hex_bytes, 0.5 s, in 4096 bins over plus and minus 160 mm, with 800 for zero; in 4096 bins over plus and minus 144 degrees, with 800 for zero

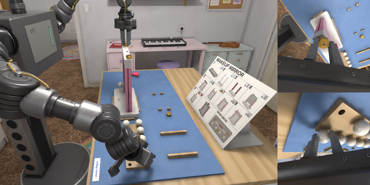R 28 541 481, 35 82 46, -79 0 61, 28. L -69 251 1015, 0 100 -1, 83 0 -56, 25. Base. Camera 1386, 0 48 88, 100 0 0

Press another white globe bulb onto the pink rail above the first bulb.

7498186F6800800800FFF800800800800800800FF4800800800
